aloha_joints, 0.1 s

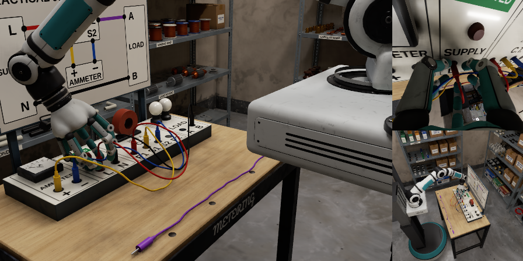R joints -23 63 69 -12 76 160, 584 172 872, -34 -36 -87, -57 -66 49, 44, tips 0 -33 148, 26 -8 146, 19 23 147, -16 22 147, -25 -8 147. Torso joints 738. Base. Camera -137 677 1267, 61 -71 -36, -76 -65 -1
[-0.406, 1.099, 1.197, -0.205, 1.330, 2.794, 0.28, 0.000, -0.033, 0.148, 0.026, -0.008, 0.146, 0.019, 0.023, 0.147, -0.016, 0.022, 0.147, -0.025, -0.008, 0.147, 0.738, 0.000, 0.000, 0.000]

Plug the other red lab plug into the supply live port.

[-0.408, 1.028, 1.231, -0.202, 1.365, 2.787, 0.33, 0.000, -0.039, 0.149, 0.029, -0.010, 0.147, 0.021, 0.025, 0.147, -0.018, 0.025, 0.147, -0.029, -0.010, 0.147, 0.739, 0.000, 0.000, 0.000]
